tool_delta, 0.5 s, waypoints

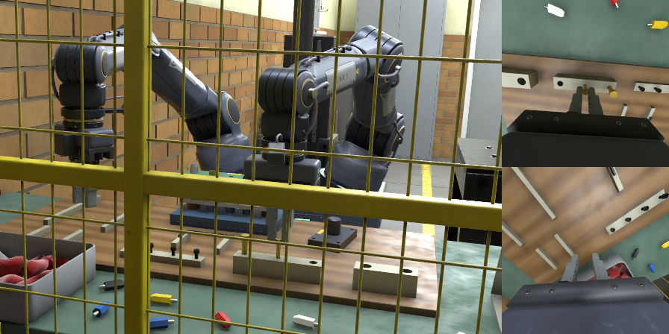R -268 271 1025, 1 100 0, 71 0 -70, 26. L 55 296 940, 0 100 0, -97 0 26, 10. Base. Camera 376, 1 20 98, 100 -4 0

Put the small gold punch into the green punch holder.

R500500500 L492503441500500500490 B500500500
